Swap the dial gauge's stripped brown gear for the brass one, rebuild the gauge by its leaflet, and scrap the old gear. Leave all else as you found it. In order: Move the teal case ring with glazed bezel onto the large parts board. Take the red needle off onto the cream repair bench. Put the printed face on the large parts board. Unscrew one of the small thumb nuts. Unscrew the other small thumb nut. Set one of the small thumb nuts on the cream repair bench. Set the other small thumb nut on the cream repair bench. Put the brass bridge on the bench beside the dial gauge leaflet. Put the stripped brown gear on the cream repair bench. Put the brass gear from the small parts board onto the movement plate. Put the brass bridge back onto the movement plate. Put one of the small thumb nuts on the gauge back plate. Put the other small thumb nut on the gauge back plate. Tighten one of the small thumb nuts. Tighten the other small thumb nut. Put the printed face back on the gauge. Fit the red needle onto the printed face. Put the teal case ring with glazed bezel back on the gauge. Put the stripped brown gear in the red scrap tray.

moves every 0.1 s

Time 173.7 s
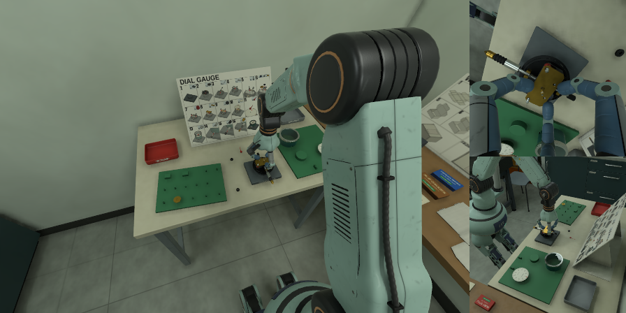C551 R525648367502600495471505596036t500469634i520512632m480512632e535531304 E483550

Rt500506498i496497498m504497498
hold
hold
hold
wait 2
R500500500
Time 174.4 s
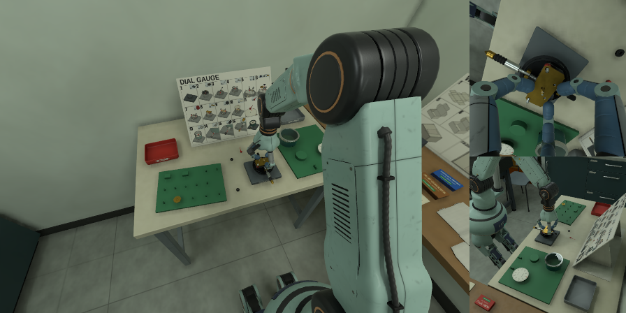C551 R525648367502600495471505596034t500470634i519513633m481512633e534531304 E483550

R500498500
R500497500
R500497500
hold
hold
hold
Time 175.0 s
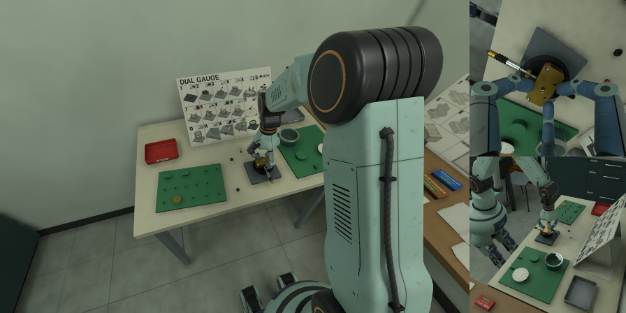C551 R525647367502600495471505596034t500470634i519513633m481512633e535530304 E483550

R500498500
R500496500
R500495500
R500495501
hold
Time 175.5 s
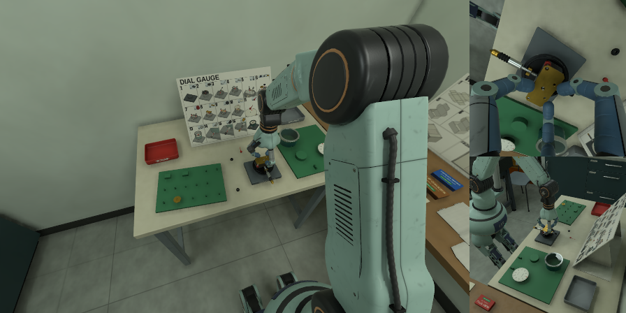C551 R525645368502600495471505596034t500470634i519513633m481512633e535530303 E483550

hold
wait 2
R500497500
R500492499
R500485499
R500481501
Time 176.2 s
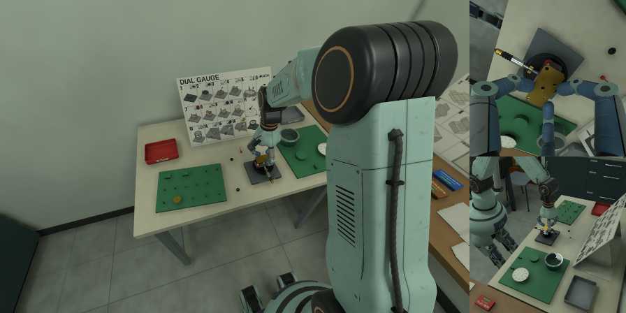C551 R525642367502600495471505596034t500470634i519513633m481512633e535528301 E483550

R500480510
R500483522
R499491538499500500500
R499497552
R499501559499500500500
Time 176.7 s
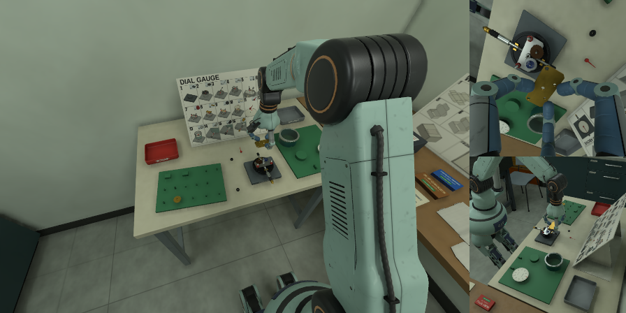C551 R525634383502600494471506595034t500470634i519512633m481512633e535535309 E483550

R500502559499500500500
R500505551
R500511540500500500500
R500523524
R500536511
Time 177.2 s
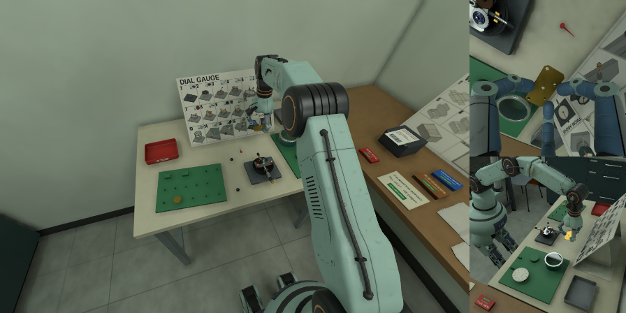C551 R525640407502600492471509595033t500470634i519512632m481512633e534560327 E483550

R500542503
R500543500
R500538499
R500530500
R500519500
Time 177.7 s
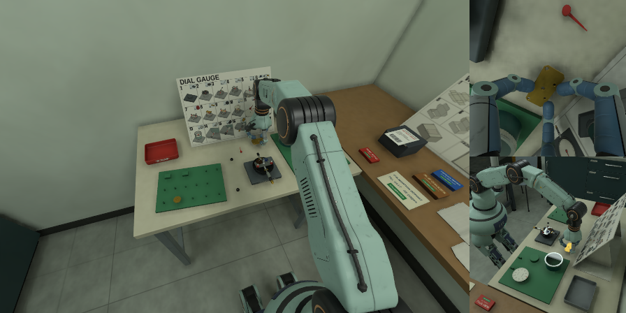C551 R525661407502600492471508595033t500470634i519512632m482512633e534569331 E483550

R499512500
R499505500
R500502500
Rt500503499i501499500m499499500
Rt500499500i507502502m493502502
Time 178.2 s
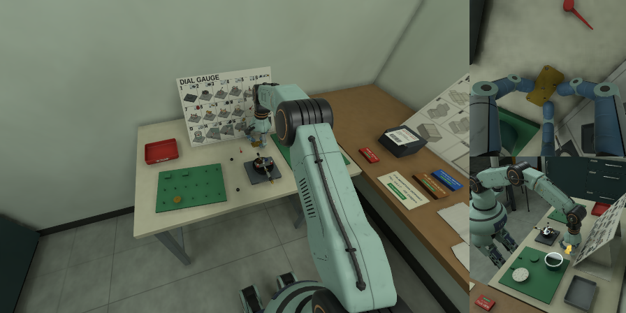C551 R525664408502600492471508595033t500470634i519512632m481512633e534571332 E483550

R500499500t500496500i511505503m489505503
Ri511505503m489505503
Ri509504502m491505502
Ri507503502m493504502
Rm494503502
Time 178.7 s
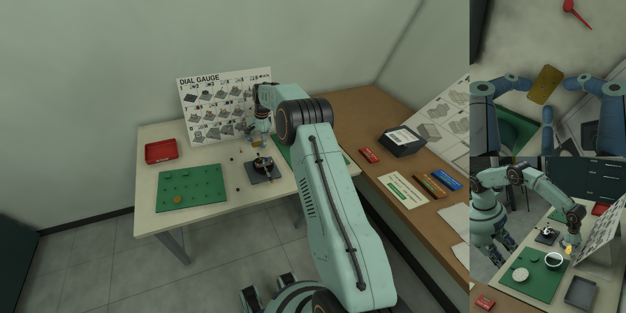C551 R525663408502600493471507595052t500467634i530517635m471517635e534570332 E483550

Ri504502501
Ri503502501
Rt500499501i502502501
hold
Ri501501501
R500501500i500501501m498501502
R500495500
R500485500
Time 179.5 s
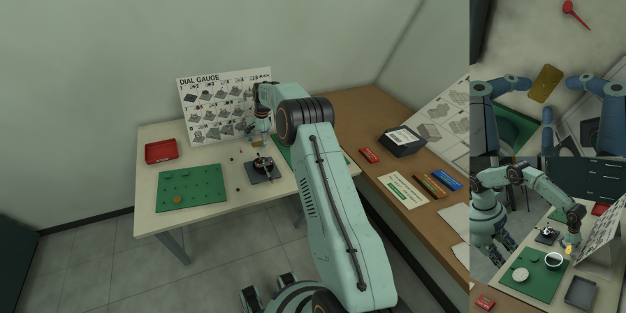C551 R525662407502600493471508595057t500466635i532519636m467519637e534569331 E483550

R499468501i498499500m501499500
R499454498m503499499
R499451488i498499499
R498457475501499500500t500504498i494496496m506497496
R496471459502498500500t500511497i489494496m511494496
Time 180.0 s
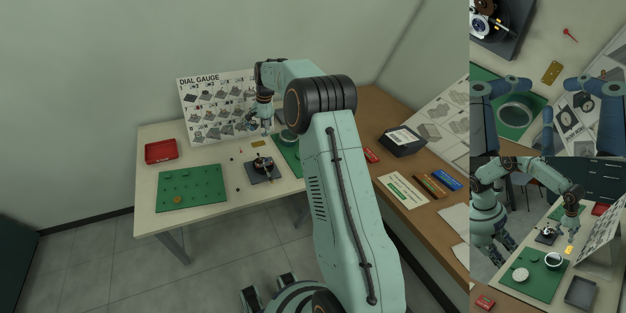C551 R524639400502600495470506595048t500468634i527516634m472516634e534554323 E483550

R494485445502498501500t500510498i490494498m510494497
R494495439502498501500i490494499m509494499
R494499440503498501500t500503500i496497500m504497500
R495501448502498501500t500506500i496498500m504497500
R497503460t500504499i498499499m502499499
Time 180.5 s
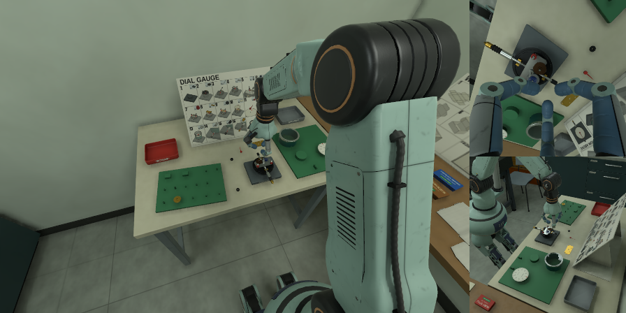C551 R521637370500600500466500594023t500480633i516510633m483510633e534528301 E483550

R499507477500499500500t500507497i493496495m507496495
R499508492t500500499i498498499m503499499
R500505499t500504498i493496496m507496496
Rt500500501i500500501m500500501
R500501500t500499502i504502503m497502503
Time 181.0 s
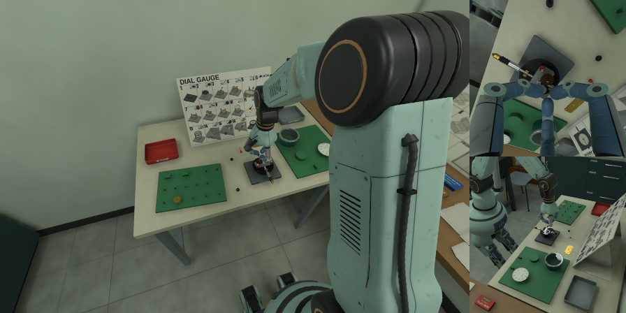C551 R520640366500600500466500594012t500484631i511506630m488507630e534526297 E483550

Rt500498502
R500500500i503502502
hold
R501503500
R501510500
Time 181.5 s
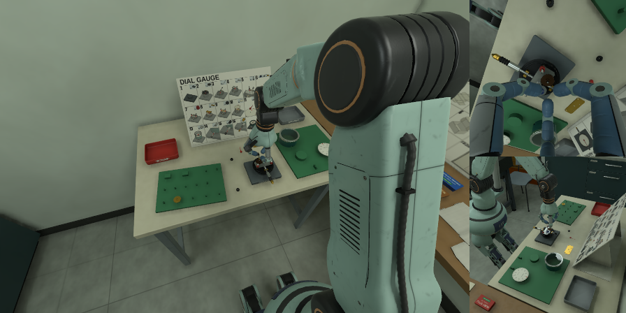C551 R521641366500600500466500594019t500482632i515509632m485509633e534526298 E483550

R501515500
R500516500
R500514500
R500510500
R500505500
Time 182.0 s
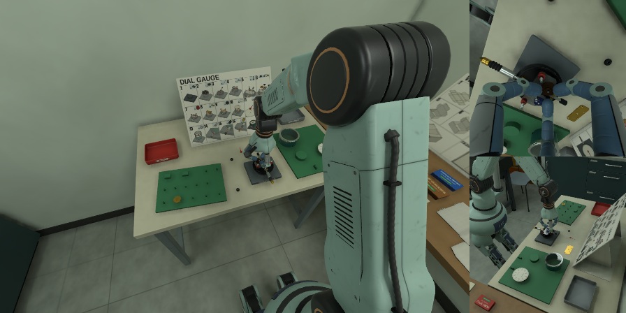C551 R521648366500600500466500594019t500482632i515509632m485509633e533529301 E483550

hold
hold
hold
R499502500
R498503500t500505500i496498500m504497500
R499502500
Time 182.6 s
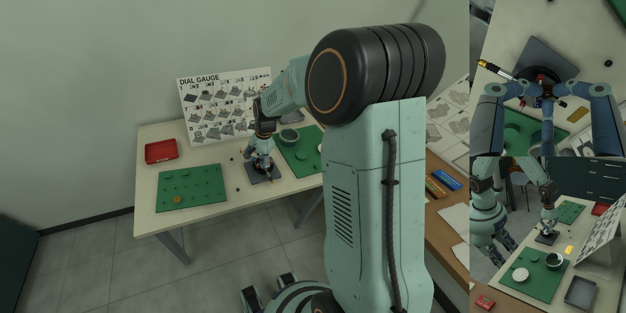C551 R520649366500600500466500594015t500485633i514508633m487508633e533529302 E483550

Rt500505500i496497500m505497500
Rt500504500i496497500m505497500
Rt500504500i496497500m505497500
Rt500504500i495498500m505497500
Rt500505500i495498500m501500499
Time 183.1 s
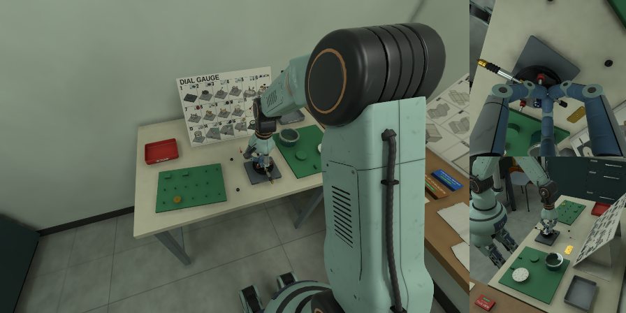C551 R520649366500600500466500594003t500491633i508505633m492505634e533529302 E483550

Rt500500499i499500499m502499498
Rt500502498i496497496m505497496
hold
hold
Ri496498497
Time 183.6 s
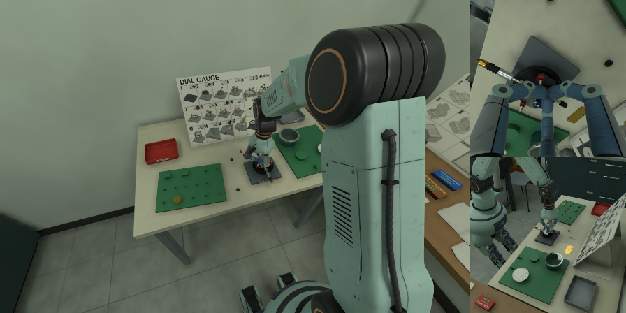C551 R520649366500600500466500594003t500490633i508504633m492505634e533529302 E483550

hold
hold
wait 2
R500497500t500503498
R500493500
R500490499
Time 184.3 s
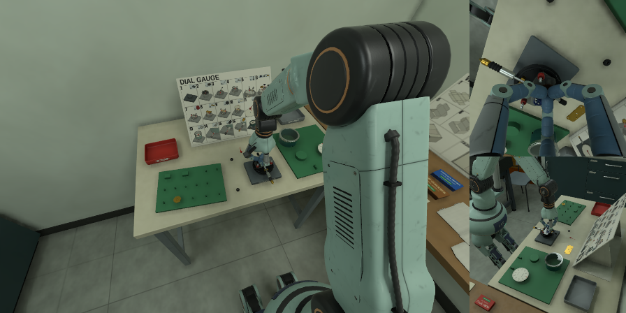C551 R520647366500600500466500594003t500491633i508504633m492505634e533529301 E483550

R500487499i496498496m506497496
R500485500i495498496
R500485500
R500490500
hold
